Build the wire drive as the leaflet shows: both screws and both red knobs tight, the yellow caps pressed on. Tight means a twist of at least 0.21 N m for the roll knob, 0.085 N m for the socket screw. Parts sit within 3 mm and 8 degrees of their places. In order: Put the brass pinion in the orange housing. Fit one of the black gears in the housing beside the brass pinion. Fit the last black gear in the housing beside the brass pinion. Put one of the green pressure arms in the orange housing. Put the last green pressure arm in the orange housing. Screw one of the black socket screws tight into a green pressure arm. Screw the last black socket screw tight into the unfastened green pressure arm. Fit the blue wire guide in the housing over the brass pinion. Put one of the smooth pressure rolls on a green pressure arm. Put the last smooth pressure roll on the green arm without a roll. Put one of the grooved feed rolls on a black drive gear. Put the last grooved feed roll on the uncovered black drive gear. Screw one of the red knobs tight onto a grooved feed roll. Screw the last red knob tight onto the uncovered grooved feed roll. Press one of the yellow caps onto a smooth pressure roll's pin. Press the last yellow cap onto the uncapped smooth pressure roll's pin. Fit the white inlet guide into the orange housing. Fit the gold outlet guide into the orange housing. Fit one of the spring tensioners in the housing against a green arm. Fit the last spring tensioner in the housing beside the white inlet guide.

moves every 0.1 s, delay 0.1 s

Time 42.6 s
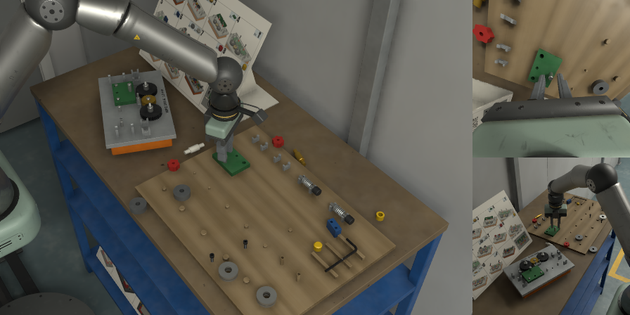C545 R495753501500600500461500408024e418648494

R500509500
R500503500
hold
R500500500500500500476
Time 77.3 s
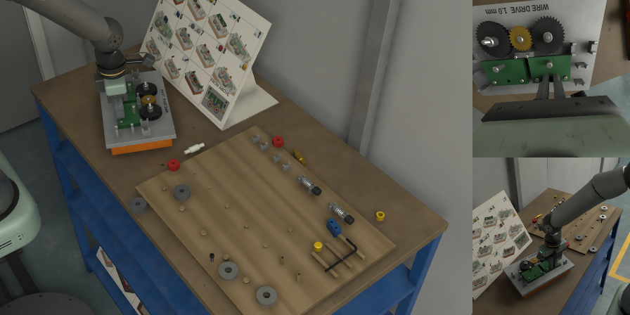C545 R429748532500600500503500400009e379628490

R500500500500559500500
R500500500500559500500
R500500500500560500500
R500500500500560500500
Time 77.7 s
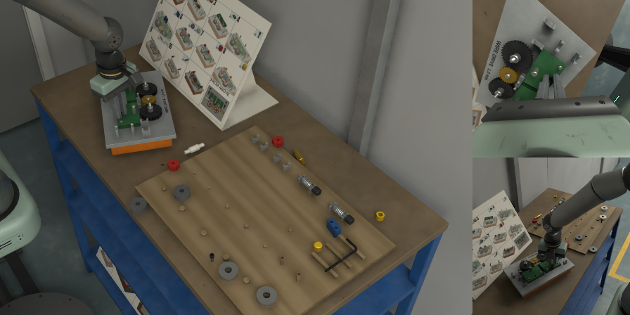C545 R429748532500600500423500436009e377628491

R500500500500559500500
R500500500500559500500
R500500500500559500500
R500500500500555500500
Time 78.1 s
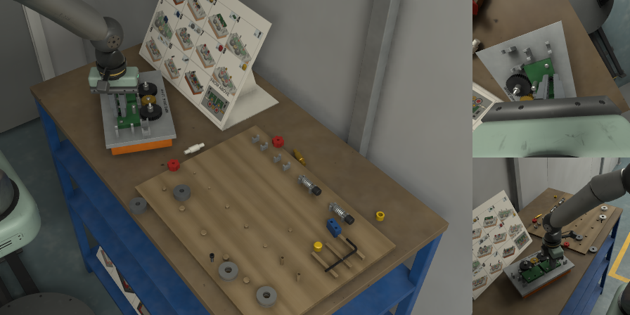C545 R429748532500600500402500520009e376628493

R500500500500534500500
R500500500500512500500
hold
hold
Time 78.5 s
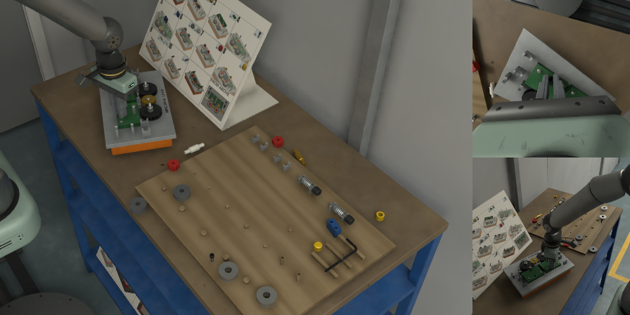C545 R429748532500600500419500558009e375628494

R500500500500500500510
R500500500500500500508
hold
hold
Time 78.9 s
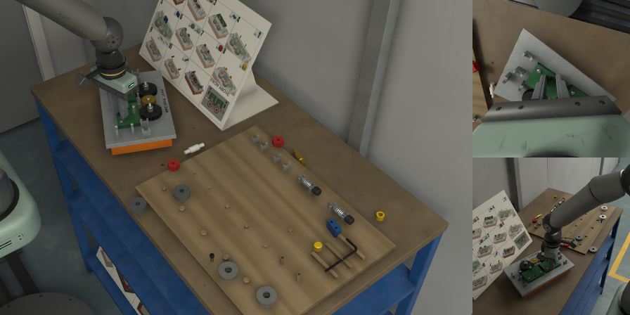C545 R429748532500600500419500559017e375628494

R500500500500496500500
R500500500500475500500
R500500500500452500500
R500500501500443500500
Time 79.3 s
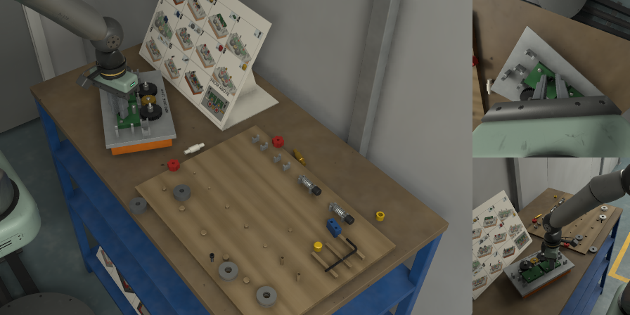C545 R429748532500600500406500535017e376628493

R500500500500441500500
R500500500500441500500
R500500500500441500500
R500500500500441500500
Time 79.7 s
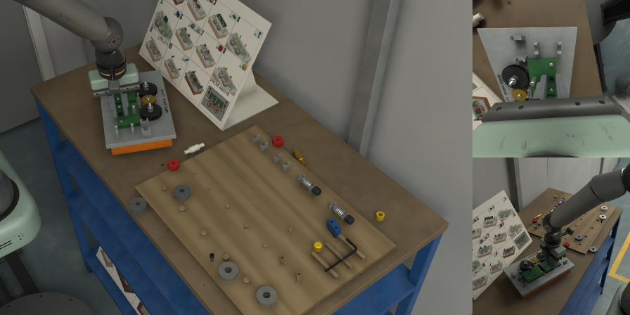C545 R429748532500600500409500459017e377628492

R500500500500441501500
R500500500500440501500
R500500500500441500500
R500500500500441500500
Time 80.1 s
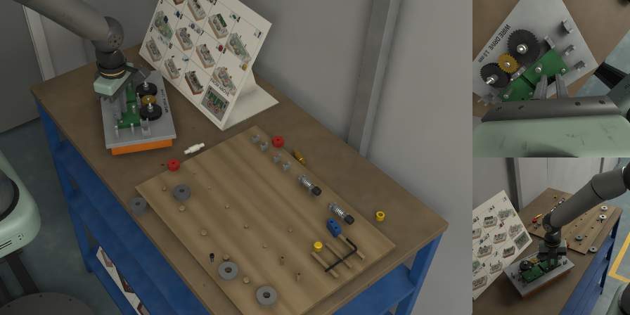C545 R429748532500600500475500403017e379628490

R500500500500441500500
R500500500500441500500
R499499500500441500500
R500500500500441500500
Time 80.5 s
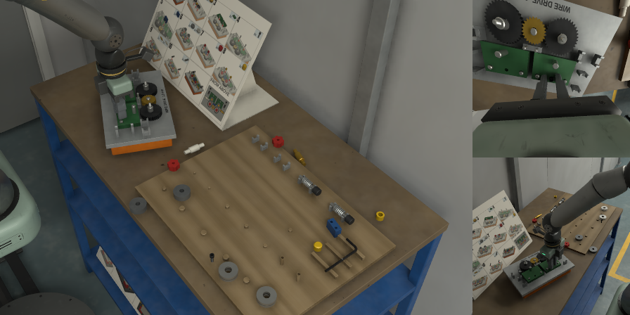C545 R429748532500600500561500420017e380627488

R500500500500441500500
R500500500500441500500
R500500500500441500500
R500500500500441500500
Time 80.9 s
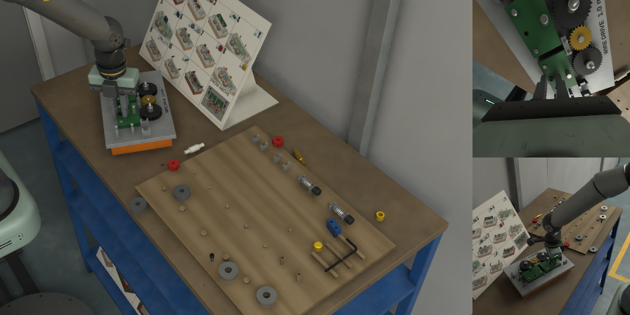C545 R429748532500600500600500509017e382628486

R500500500500441500500
R500500500500441500500
R500500500500441500500
R500500500500441500500
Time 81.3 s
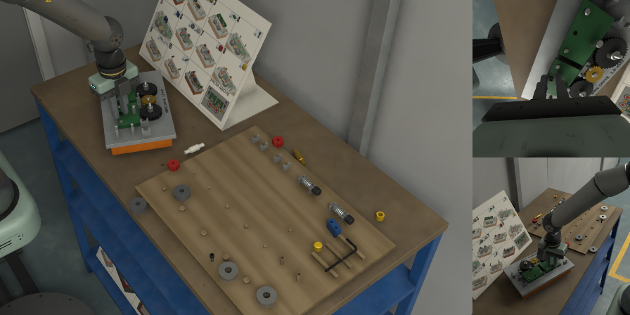C545 R429748532500600500564500577017e383628485

R500500500500441500500
R500500500500441500500
R500499500500445500483
R500500500500466500500
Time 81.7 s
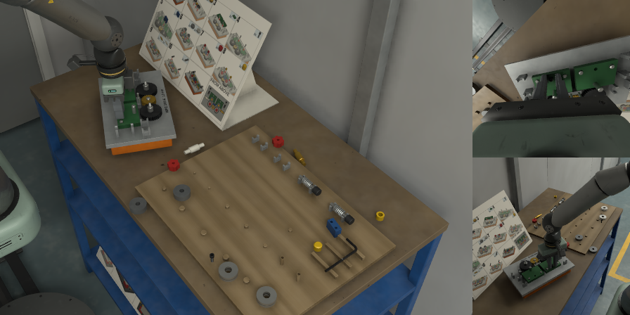C545 R429748532500600500469500595014e385628482

R500500501500488500500
hold
R500500501500505500500
R500500501500526500500
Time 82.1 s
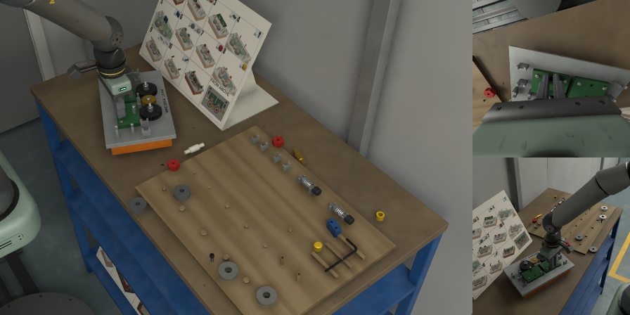C545 R429748532500600500450500587008e385628482

R500500501500547500500
R500500501500557500500
R500500501500560500500
R500500500500560500500
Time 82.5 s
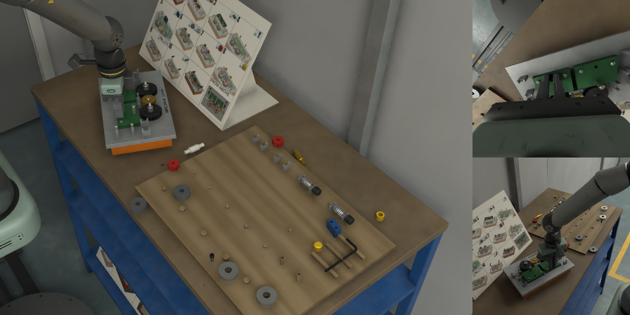C545 R429748532500600500519500598008e384628484

R500500500500559499500
R500500500500559499500
R500500500500559500500
R500500500500559500500
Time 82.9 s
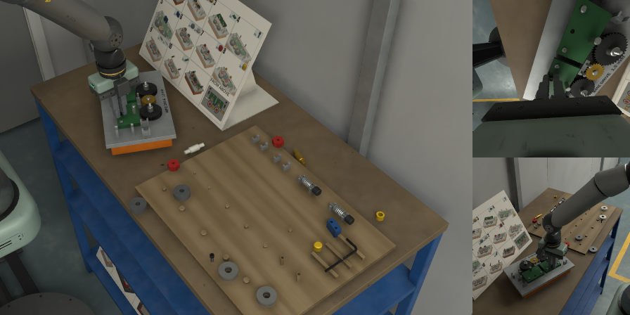C545 R429748532500600500583500556008e382628485

R500500500500559500500
R500500500500559500500
R500499500500559500500
R500499500500559500500
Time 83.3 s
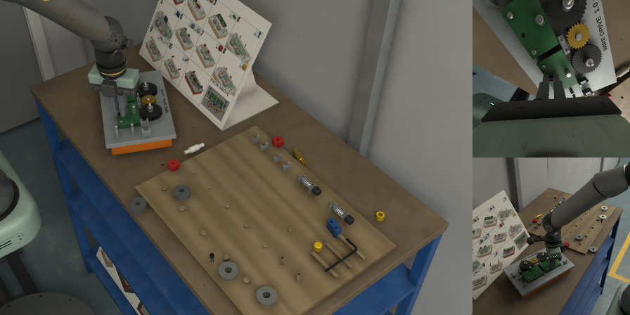C545 R429748532500600500595500470008e381627487

R500499500500559500500
R500499500500559500500
R500499500500559500500
R500499500500559500500
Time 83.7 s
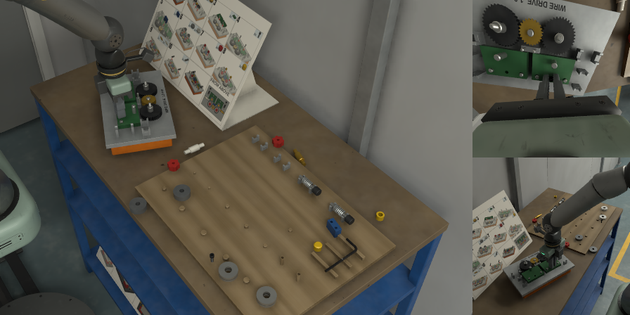C545 R429748532500600500525500403008e379627489

R500498500500559500500
R500498501500560500500
R500498501500560500500
R500498501500560499500
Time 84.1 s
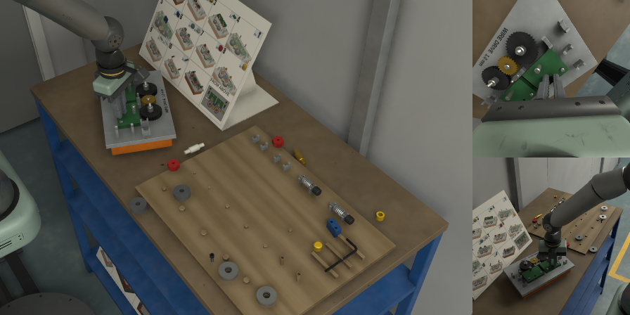C545 R429748532500600500449500414009e378628490

R500498500500560499500
R500498500500559500500
R500498500500559500500
R500498500500560500500
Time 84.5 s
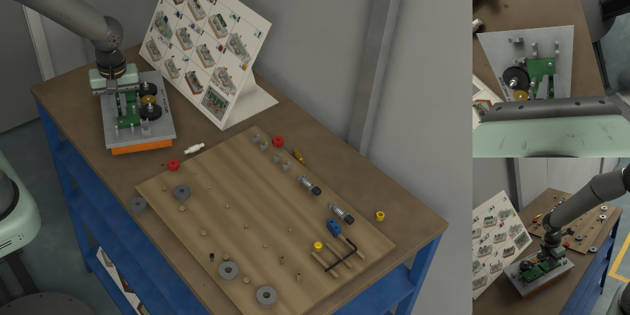C545 R429748532500600500401500486009e376628492

R500499500500556500500
R500499500500534500500
R500499500500512500500
hold
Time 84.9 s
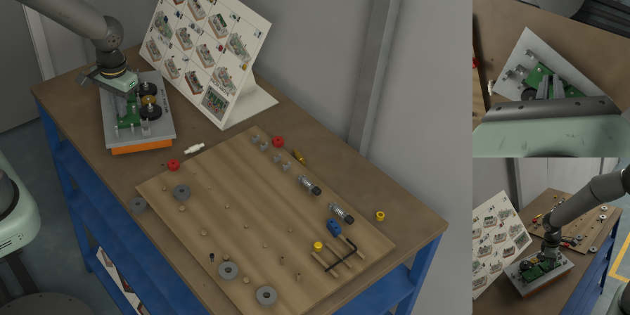C545 R429748532500600500418500558008e375628494

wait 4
R499498500
R499498500500500500500
hold
hold
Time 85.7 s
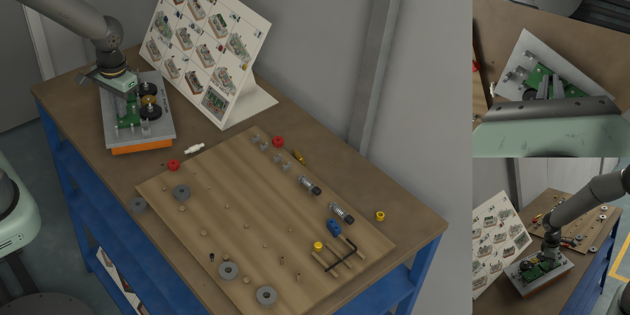C545 R429748532500600500419500558008e375628493

R499498500500500500510
R499498500500500500508
hold
hold
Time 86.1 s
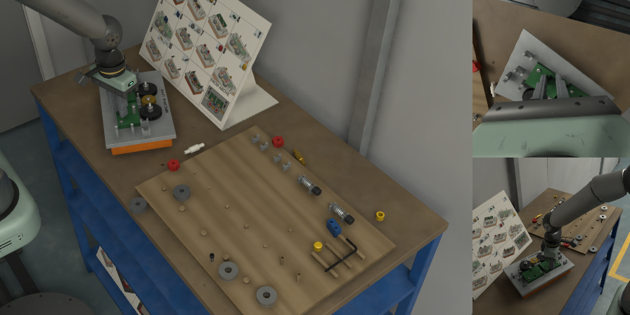C545 R429747532500600500419500559018e375627493

R501495499500499500500
R502484497500498500500
R506479489500494500500
R514481477500487500500
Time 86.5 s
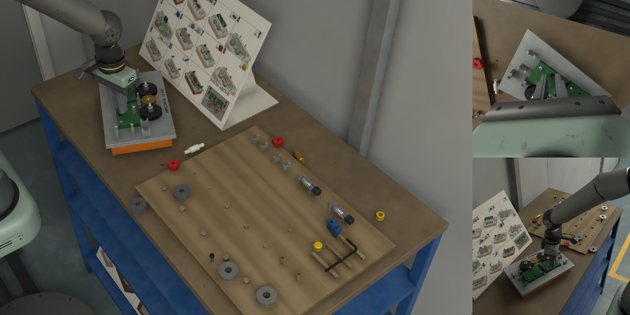C545 R430741530500600500416500555016e373626489

R520487466500482500508
R523492460500478500500
R525496457499476500500
R527499455499475500500
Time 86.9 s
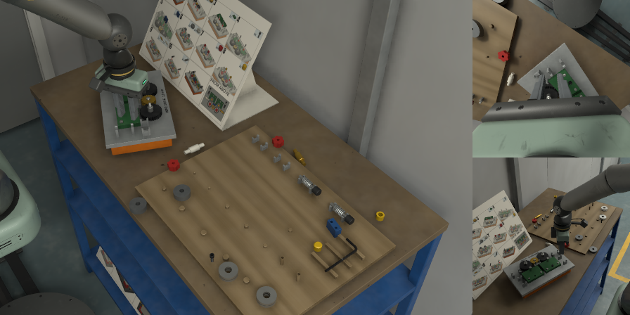C545 R440737514500600500403500526024e374625483

R527500454500474500500
R527500453500474500500
R527500453500474500500
R526501454500474500500
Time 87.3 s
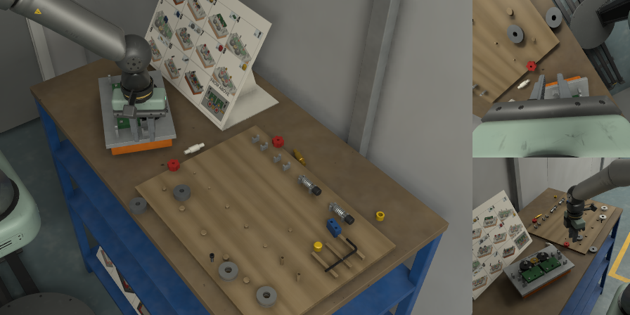C545 R452737494500600501401500487024e379626482

R527501453499474500500
R527503454499474500500
R527504454500474500500
R527505453500474500500
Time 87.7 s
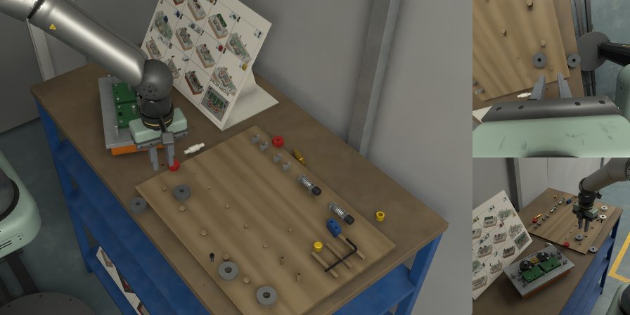C545 R463738476500600500411500454024e387628481

R527505453500474499500
R527504454500474499500
R527503454500474500500
R527503454499474500500
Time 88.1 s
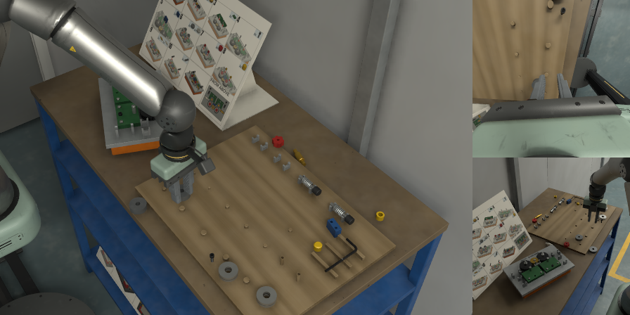C545 R475740455500600501436500423024e399633477

R526503455499474499500
R525502457500475499500
R521504464500480500500
R514508476500487500500
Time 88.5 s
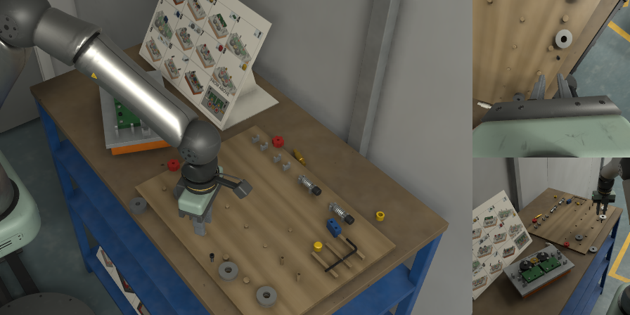C545 R486741436500600500469500405024e412639468

R507508488500493499500
R503504495
hold
R500500500500500500500
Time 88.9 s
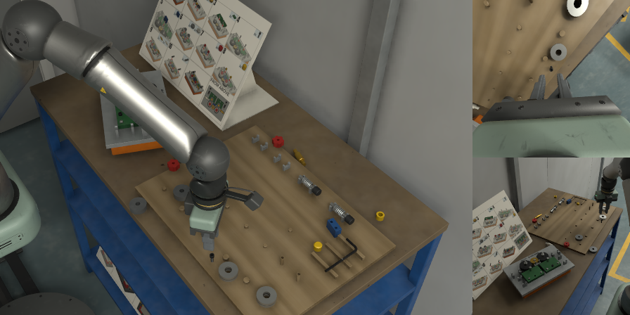C545 R489744431500600500478500403024e416643464

hold
R500505500
R500514500
R500521500
R500522500
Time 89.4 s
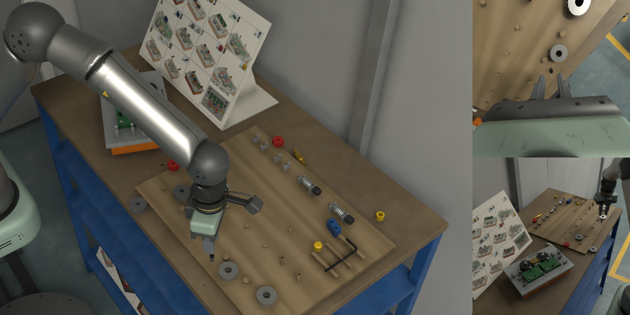C545 R489749431500600500478500403024e418645464

R500519500
R500517501
R500513501
hold
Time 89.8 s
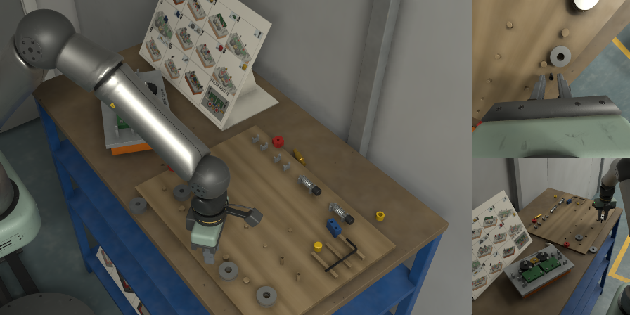C545 R489756431500600500478500403024e421647463

hold
R500500500500500500476
hold
hold
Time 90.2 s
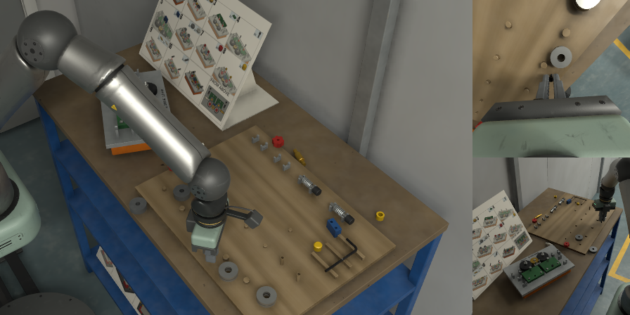C545 R489757431500600501478501403009e422647463

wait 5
R500501499
hold
hold
R500491500
R499480502499498500500
R494474512499490500500
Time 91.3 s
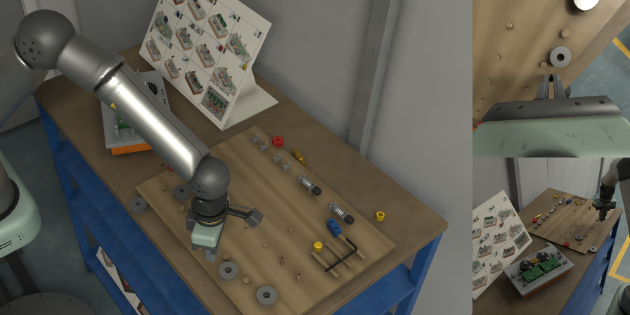C545 R489752431500600500479500402009e420646464

R488475522500481500500
R484481531500473500500
R482487535500469501500
R481492539500466501500
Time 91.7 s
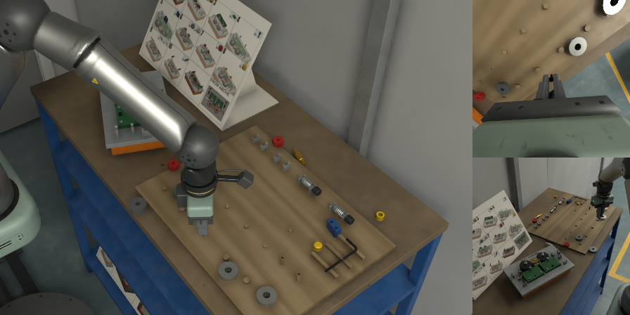C545 R483744444500600500516500401009e409638467

R479494540500465500500
R478495541500464500500
R478494542500464501500
R479493542500464501500
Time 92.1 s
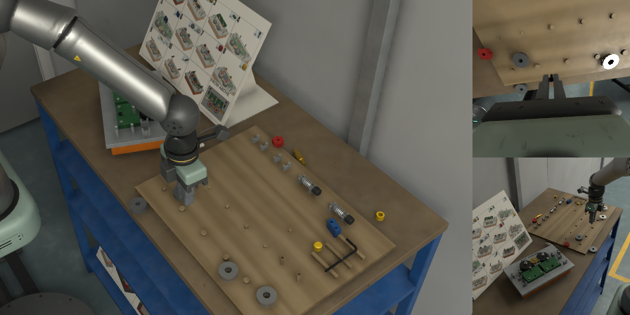C545 R473741461500600499565499424009e398632470

R479491542500463500500
R478490542501464500500
R478489541500464501500
R479489541500464501500
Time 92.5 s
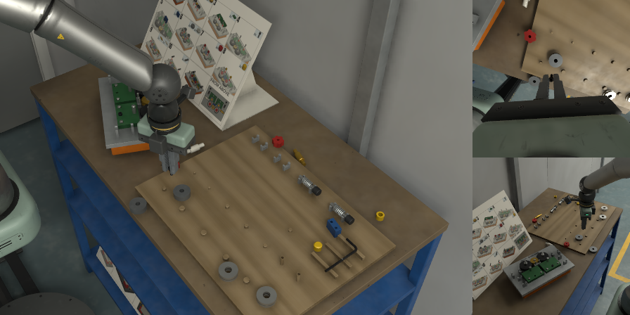C545 R463737480501600499596499471009e388628473

R479491542500464501500
R478493542500464500500
R479495542500464500500
R478498541500464501500
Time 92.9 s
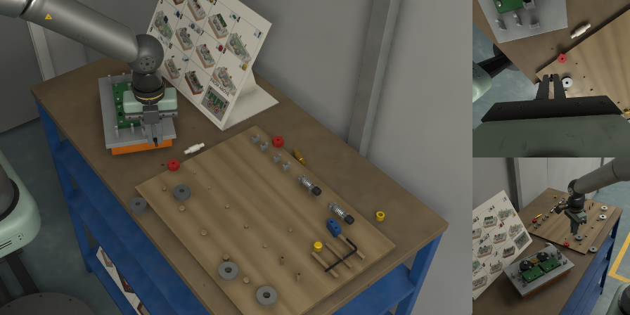C545 R455734496501600499598500519009e383626474

R479500541500464501500
R479500542501464501500
R479500542501464500500
R478500541500464500500
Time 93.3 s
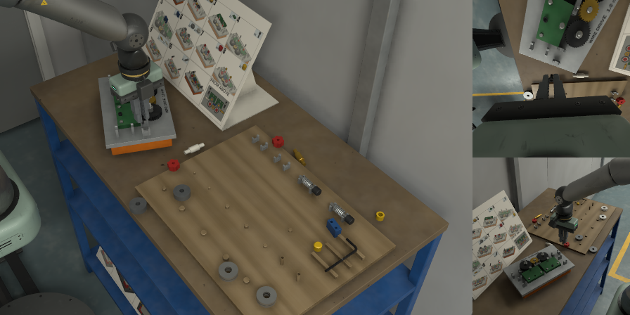C545 R445734514500600499573500568009e379626477

R478500541500464500500
R479500542500464501500
R479501542500463501500
R479502542500463501500
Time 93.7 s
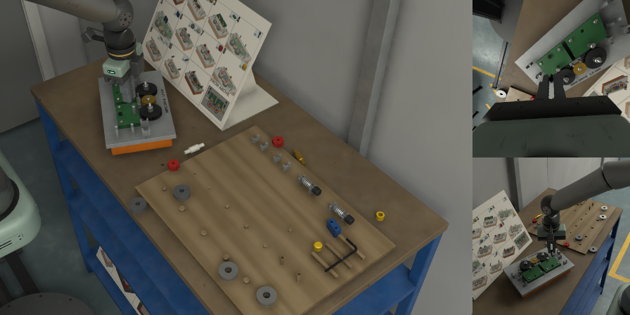C545 R434734535500600499519501598009e380626482

R478504541501464500500
R480509539501467500500
R482514534500471500500
R489518523500480501500
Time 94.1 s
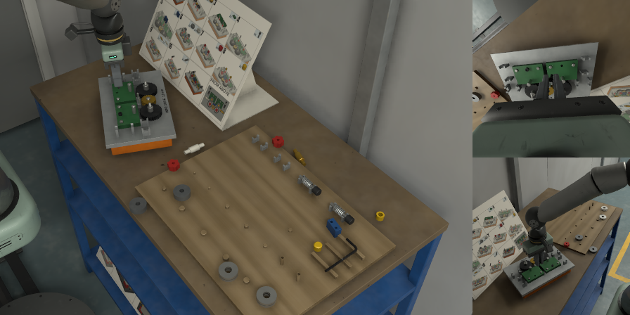C545 R426737550501600499473501596009e384628486

R495517511501491500500
R498510503501497500500
hold
hold
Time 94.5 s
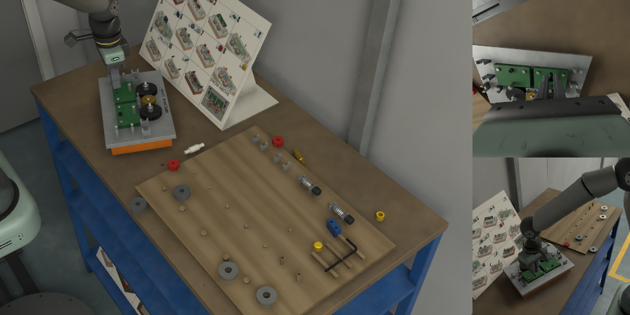C545 R424743554500600499460501592009e389631490

hold
R500501500
R500503500
R500504500
R500505500
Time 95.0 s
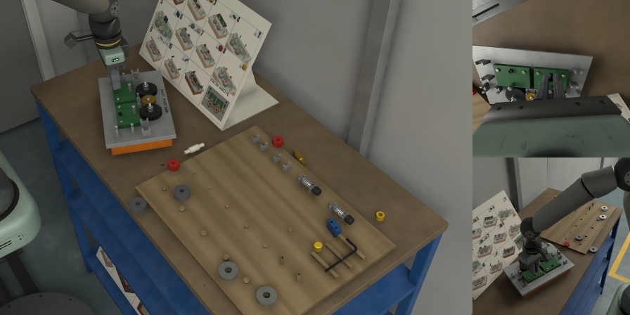C545 R424744554500600499460501592009e390631491

R500505500
R500505500
R500505500
R500505500
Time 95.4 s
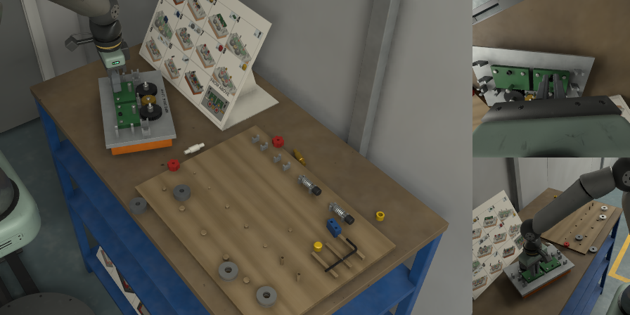C545 R424746554500600499460501592009e391631491

R501505500
R501505500
R500505500
hold
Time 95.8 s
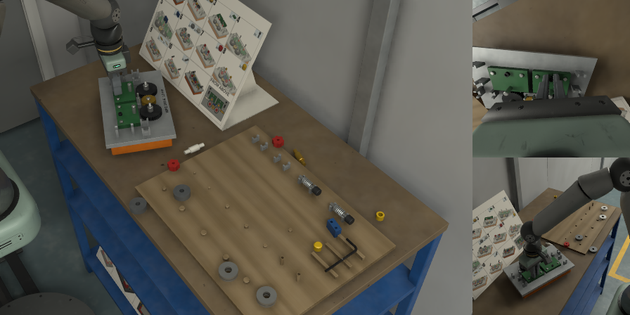C545 R424748554500600499460501592009e392632492

hold
R500502500500525500500
R500502500500550499500
R500502500500559499500
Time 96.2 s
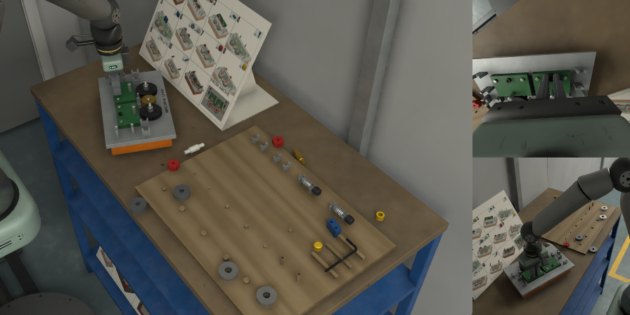C545 R424748554500600499485501599009e391632493

R500502500500560499500
R500502500500560500500
R500502501500559500500
R500502501500559499500
